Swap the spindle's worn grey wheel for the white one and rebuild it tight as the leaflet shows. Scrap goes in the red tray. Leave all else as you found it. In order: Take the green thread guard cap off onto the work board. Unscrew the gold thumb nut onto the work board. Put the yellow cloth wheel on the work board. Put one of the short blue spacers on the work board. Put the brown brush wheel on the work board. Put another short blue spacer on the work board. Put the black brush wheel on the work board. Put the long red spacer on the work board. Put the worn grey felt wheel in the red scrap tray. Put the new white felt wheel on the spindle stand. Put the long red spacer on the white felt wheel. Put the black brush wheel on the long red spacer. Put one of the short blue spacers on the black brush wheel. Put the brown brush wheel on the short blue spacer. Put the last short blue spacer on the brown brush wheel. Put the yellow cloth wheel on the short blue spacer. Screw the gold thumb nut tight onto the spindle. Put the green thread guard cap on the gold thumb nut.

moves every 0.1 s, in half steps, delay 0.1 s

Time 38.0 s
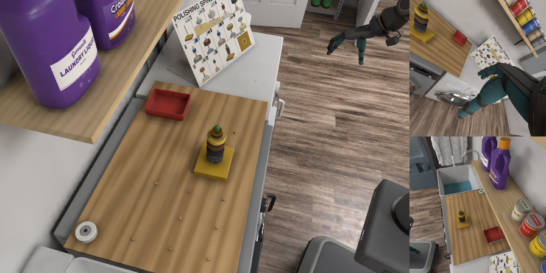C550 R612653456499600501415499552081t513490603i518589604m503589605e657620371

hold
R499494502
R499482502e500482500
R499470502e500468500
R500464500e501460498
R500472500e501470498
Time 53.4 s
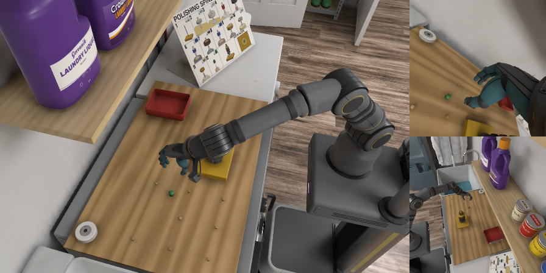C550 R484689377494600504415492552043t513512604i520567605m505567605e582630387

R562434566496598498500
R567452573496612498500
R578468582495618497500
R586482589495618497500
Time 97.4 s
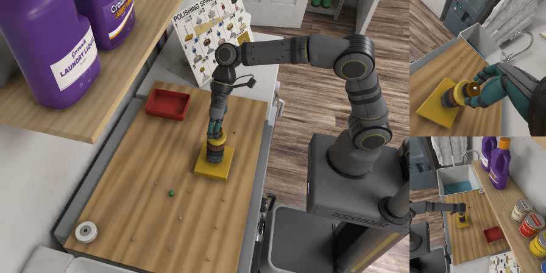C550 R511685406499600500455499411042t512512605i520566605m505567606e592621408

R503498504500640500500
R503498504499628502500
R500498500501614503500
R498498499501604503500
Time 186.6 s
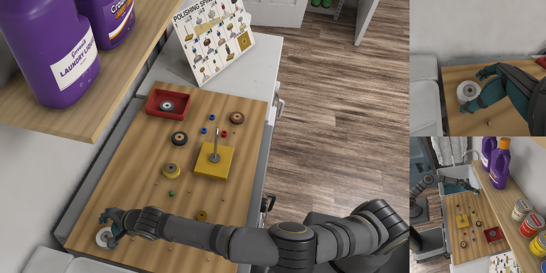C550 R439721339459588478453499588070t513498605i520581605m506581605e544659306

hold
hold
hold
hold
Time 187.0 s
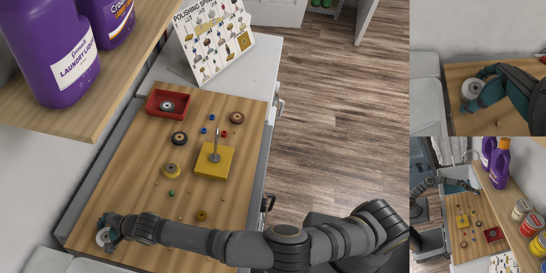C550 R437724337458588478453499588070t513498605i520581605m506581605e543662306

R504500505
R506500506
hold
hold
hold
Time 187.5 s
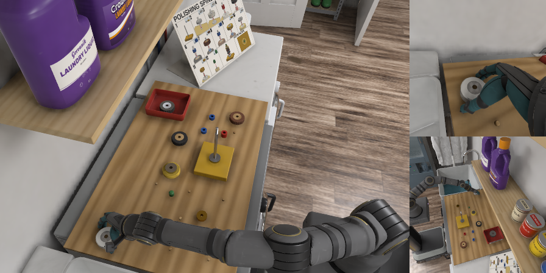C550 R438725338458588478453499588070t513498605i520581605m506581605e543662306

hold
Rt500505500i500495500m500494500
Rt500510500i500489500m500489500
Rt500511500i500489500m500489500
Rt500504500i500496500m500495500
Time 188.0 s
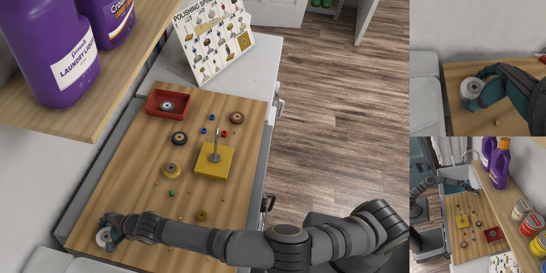C550 R438725338458588478453499588057t513504605i520573605m506573605e543662306

Rt500499500m500499500
Rt500505500i499498500m500497500
Rt500512499i499494499m500494499
Rt501517499i499492500m500492499
R502488501
R504468502t501517498i500491499m500490498
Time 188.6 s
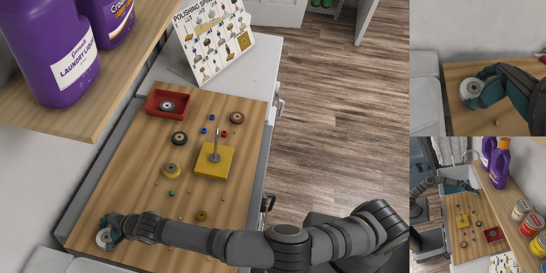C550 R438725338458588478453499588051t513507605i520570605m506571605e543662306

R504434502
R502396501
R504364505
R514342512e527434506
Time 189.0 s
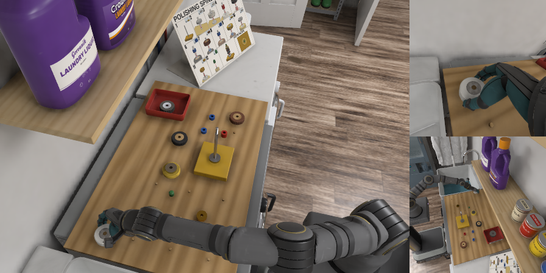C550 R438717338458588478453499588050t513507605i520569605m506570605e545657306

R529336530e535426508
R549340548
R571354569500494500500
R592376585501486498500
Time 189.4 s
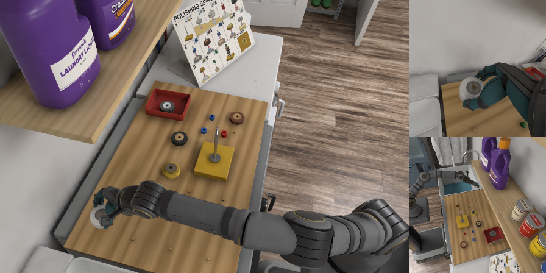C550 R442692341458588478453499588050t513507604i521569605m506570605e550646307

R610404599501478498500
R622432611502472496500
R628456616502470496500
R630476620502470496500
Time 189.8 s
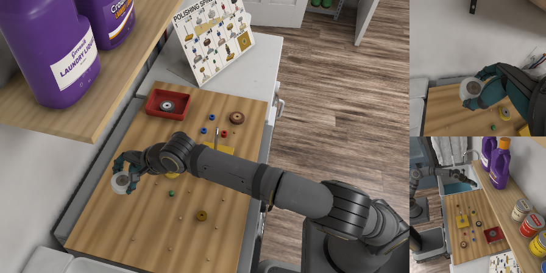C550 R457675356461588475445499583050t513507604i521569605m506570605e562629314

R631488618502472496500
R629494617501474498500
R629496617501476498500
R629498622501476498500
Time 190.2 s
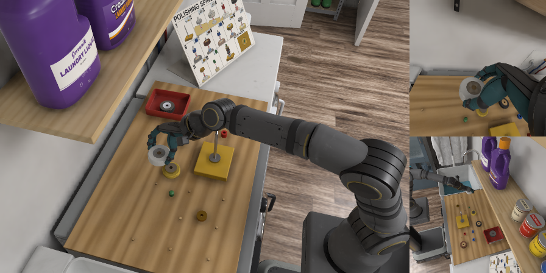C550 R478672375466589470433499574050t513507604i521569605m506570605e576619327

R628500619501476498500
R626500615501476498500e508502539
R613502601503478499500
R597506585503480499500
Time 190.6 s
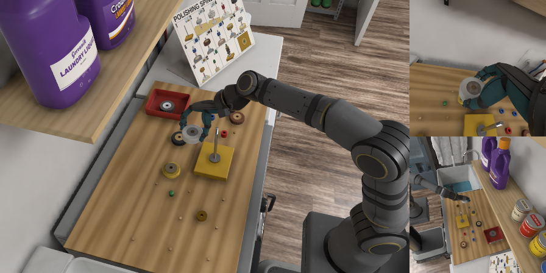C550 R498672393471590466424499565050t513507604i521569605m506569605e582617335

R573516566501484498500
R552530547
R532532529501496498500
R516524516
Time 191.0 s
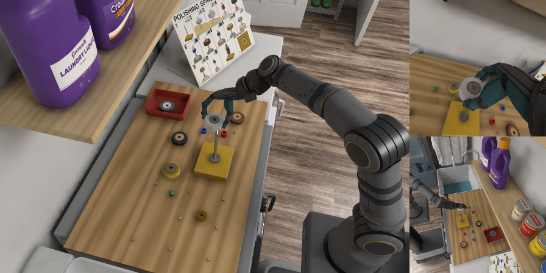C550 R512674405474590465418499557050t513507604i521569605m506569605e580618340

R508512507
hold
hold
hold
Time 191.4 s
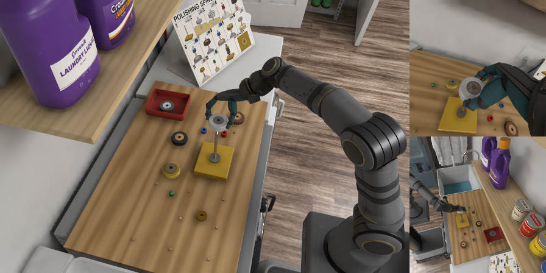C550 R514677407475590465418499557050t513507604i521569605m506569605e579619341

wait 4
R498500499
hold
hold
R496508498498500499500t502518499i498492500m500492499
R495512497499500497500
R495512497
hold
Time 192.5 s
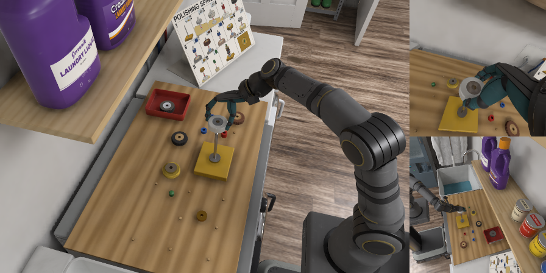C550 R514678407476590464418500557050t514507605i520570605m506570605e579619341

hold
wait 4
R501502503
Rt500517498i499490499
R501504503
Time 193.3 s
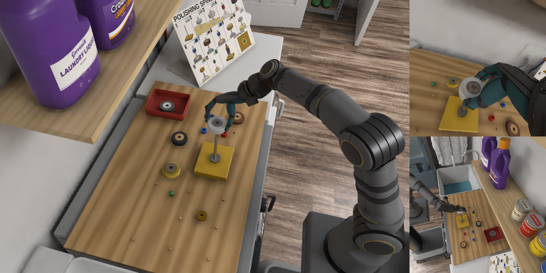C550 R513679406476590465418500557050t514507605i520570606m506570605e579619341

R502506501
R500510500
R500510500
hold
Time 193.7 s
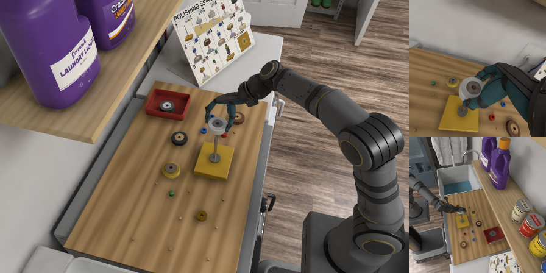C550 R514680407476590465418500557050t513507605i520569605m506570605e578619341

hold
hold
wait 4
R500516500
R500530500
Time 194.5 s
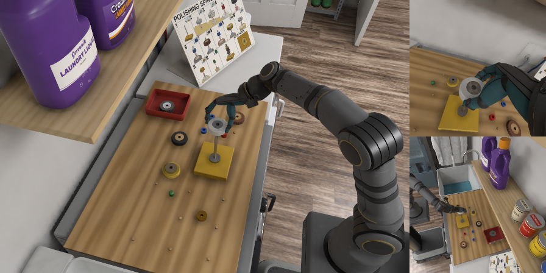C550 R514681407476590465418500557050t513507605i520569605m506570605e578619341

R498550499
R498562499
R497578501
R499594502
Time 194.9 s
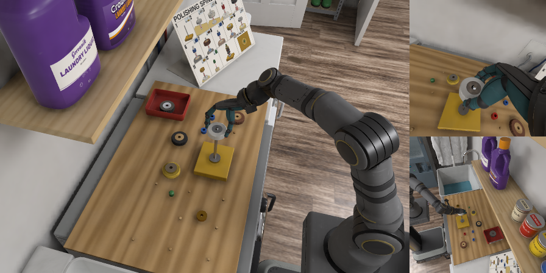C550 R513687407476590465418500557050t513507605i520569605m506570605e577620342

R500608500
R503610499e459532528
R500604500
R501592498
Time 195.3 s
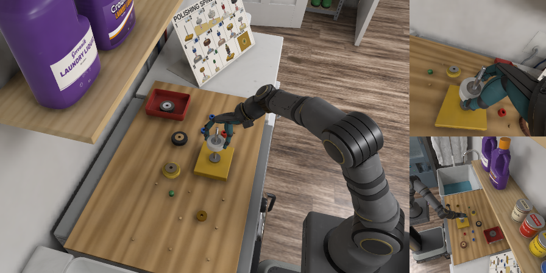C550 R513702407476590464418500557050t512507605i520569605m506570605e572624346

R501572498
R501550498
R501530498
hold
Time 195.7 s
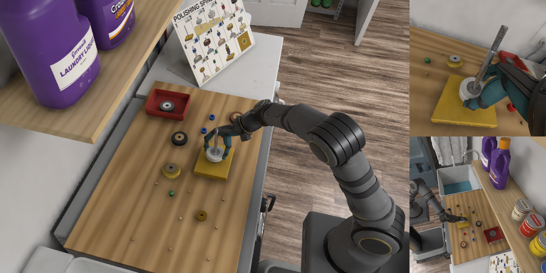C550 R514715407476590464418500557050t512507605i520569605m506570605e567628350

hold
hold
Rt503517498i499491499
hold
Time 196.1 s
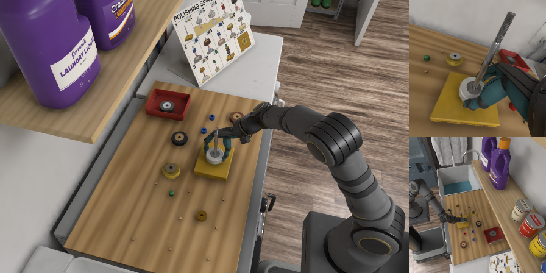C550 R514717407476590465418500557050t512507605i520569605m506570605e567629350

Rt502513499i499493500m500493499
R499500497498502499500t500504500i500497500m500498500
R499498497498504499500t499499500i500501500m500501500
R499496497t499498500m500501500
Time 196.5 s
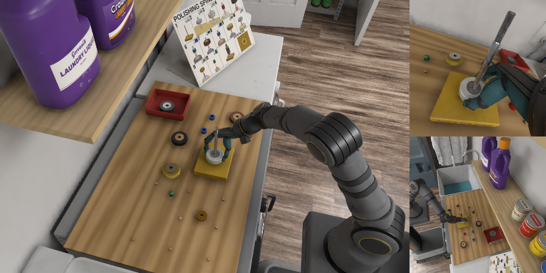C550 R514717407476590465418500557050t513507605i520570605m505571605e567629350

R498490499500504500500t500498500i500501500m500501500
R500474500t500497500i500502500m500502500
R499454502t501495500i500507500m500506500
R499424502t501493500i500508500m500509500
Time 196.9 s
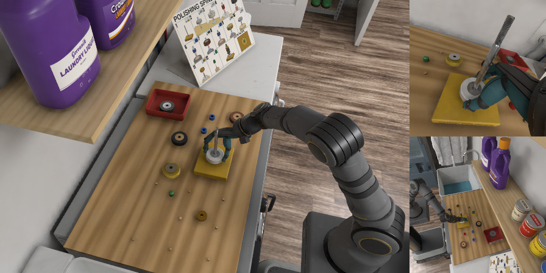C550 R513715406475590465419501559055t512505605i520572605m505573605e567628349

R500400500t501495500m500507500
R500382500m500503500
R500374500
R501376498
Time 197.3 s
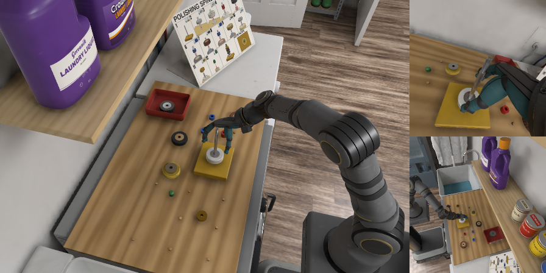C550 R513702407475590465419500559069t513499605i520580605m505581605e572623345

R503380499
R504400502
R505424512
R510456531499502502500
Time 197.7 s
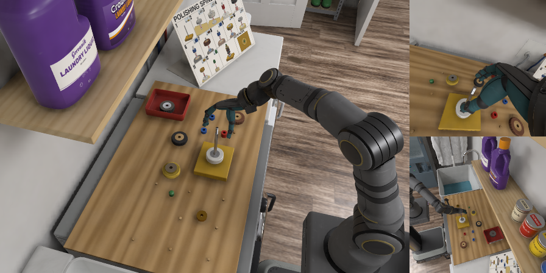C550 R514683406475590465419500559069t513498605i520580605m505581605e579619341

R521480553499506502500e478516522
R532504582498510504500e467528543
R541522607497512505500
R546550619497514505500
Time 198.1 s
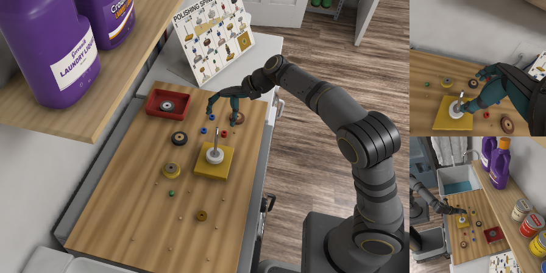C550 R517678413473590465421500561069t513498605i520580605m505581605e577621344

R545578621497514505500
R539604606
R532622586
R523632561
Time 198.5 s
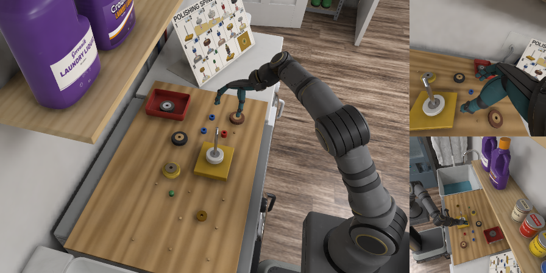C550 R523688431469589465425500566069t513498605i520580605m505581605e572629357

R515632538
R508614523e485552540
R503588511500502500500e485540526
R502554505
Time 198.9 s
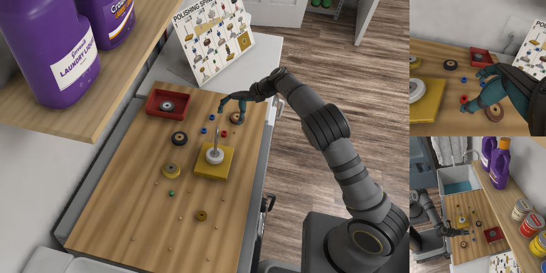C550 R526708440468588465426499567069t513498605i520580605m505581605e569639368

hold
R500510500
hold
hold
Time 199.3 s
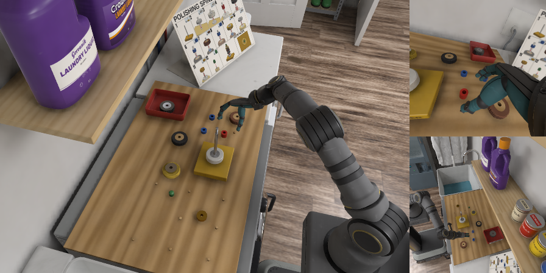C550 R527715440468588466426499567069t513498605i520580605m505581605e568643370

hold
R495510497t500502500i500498500m500497500
R490522492t500508500i500492500m500492500
R486536488t500511500i500488500m500488500
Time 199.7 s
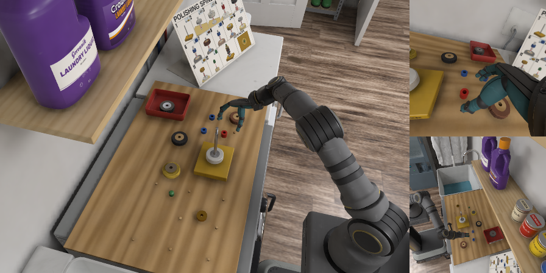C550 R526716440468588466426499567067t513499605i520579605m505579605e568643369

R483544486t500511500m500489500
R484544484t500504500i500499500m500498500
R485540485t500499500i500499500m500499500
R491528488t500499500m500499500
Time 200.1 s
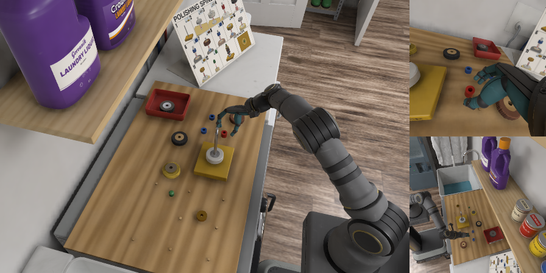C550 R524722438468588466426499567047t513509605i520570606m505569605e567645370

Rt500507499i499495499m500495499
Rt500501500i500498500m500498500
Rt500503500i500498500m500498500
Rt500499500i500501500m500501500
hold
Rt500502500i500497500m500497500
Rt500508500i500491500m500492500
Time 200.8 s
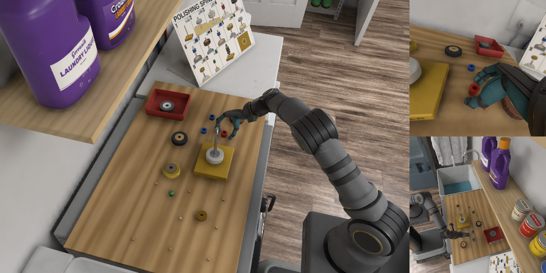C550 R523725437468588466426499567043t513511604i520567605m505567605e566645370

Rt500512500i500488500m500489500
Rt500512500i500488500m500488500
Rt500509500i500495500m500495500
Rt500504500i500496500m500495500
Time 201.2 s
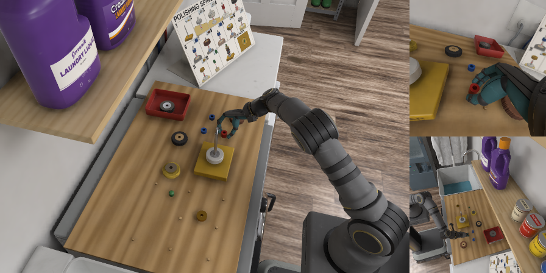C550 R523725437468588466426499567023t513521605i520556605m506557605e566645370

Rt500499500i500499500m500499500
Rt500503498i500497499m500497499
Rt501509497i499496499m499496498
Rt501513496i499494498m499494498
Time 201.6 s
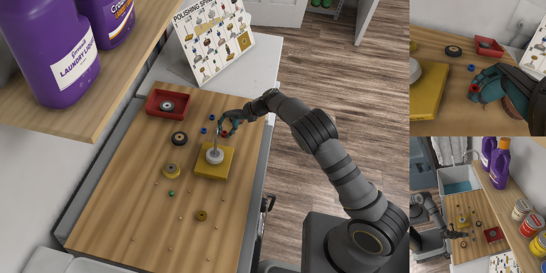C550 R523725437468588466426499567018t513523605i520553605m506554605e566645370

R500496500
R497478501i499494498m500494498
R496454500
R496412495
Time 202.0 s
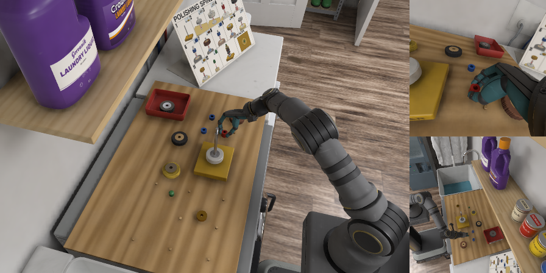C550 R523724437468588466426499567014t513526604i520552605m505553605e566645370

R497376489
R494348478e517434445
R490334465500498500500
R480338437501494498500
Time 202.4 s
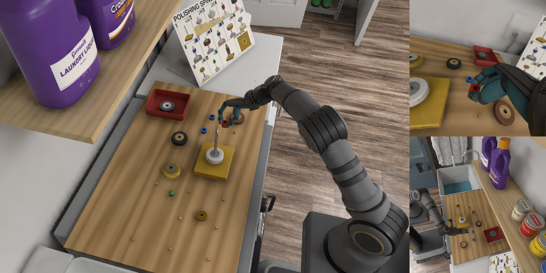C550 R522708436468588466426499568014t513526604i520552605m505553605e568637364

R471348411505490496500
R464380384506484494500
R461412371508480493500
R466450380508482493500
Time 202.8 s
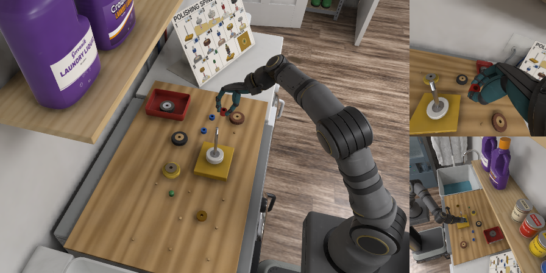C550 R518684424471590467423499564014t513526604i520552605m505553605e573625351

R473474405506484494500
R482490437
hold
hold
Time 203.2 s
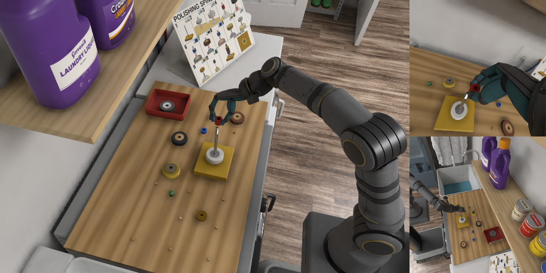C550 R514677407476592468418499557014t513526604i520552605m505553605e580619341

hold
hold
hold
Rt499511497m500494497
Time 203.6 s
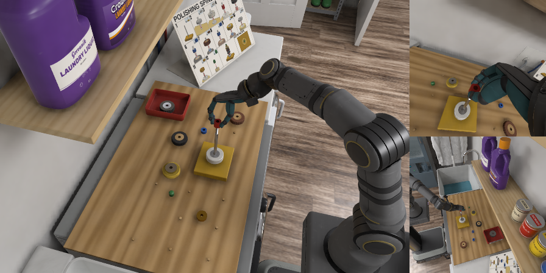C550 R513677406477592468418500557014t513526604i520552605m505553605e580618340

hold
hold
R501506503502500501500t500507499i500497500m500496499
R502510505504500500500
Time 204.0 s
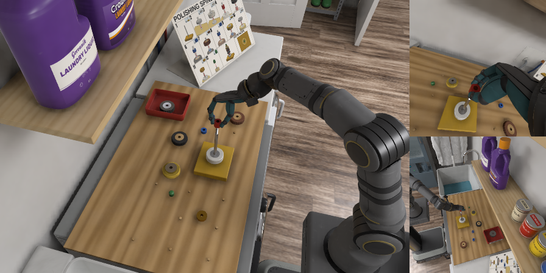C550 R513677406477592467418500557014t512525604i520551605m505553604e580618340

R502510505t501507498
R501506503504500500500i499497499
hold
hold
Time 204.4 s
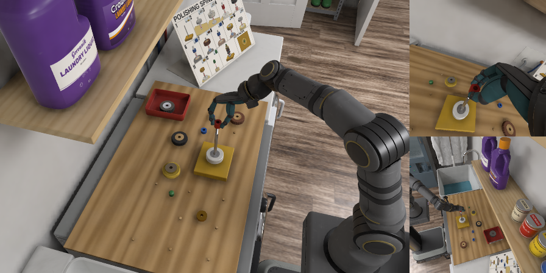C550 R514678406477592470418498556015t512525604i520551605m506553605e580618340

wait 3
R500500500
R499502497
R499504497
R498508499
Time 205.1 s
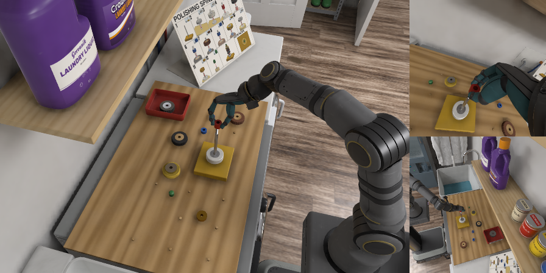C550 R514679406477593470418498557015t512525604i520551605m506553605e581618340

R499510502
R501510503
R501508503
hold
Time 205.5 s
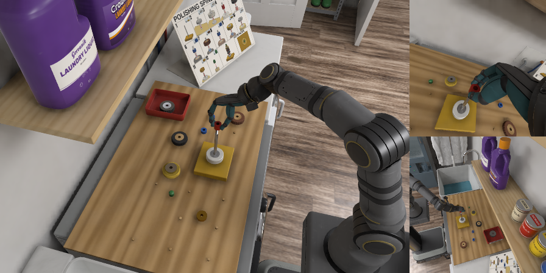C550 R514680406477593470417498556015t512525604i520551605m506553605e580618340

hold
hold
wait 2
Rt502507499m499495498
hold
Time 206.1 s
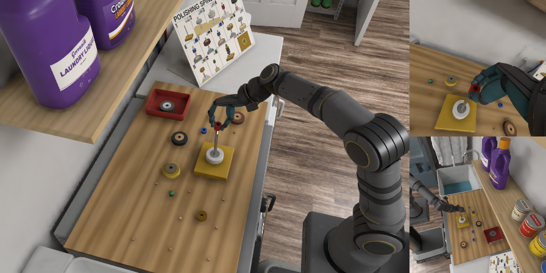C550 R514681406477593470418498556015t512525604i520551605m506553605e580618340

hold
R500516500
R500534500
R501556498
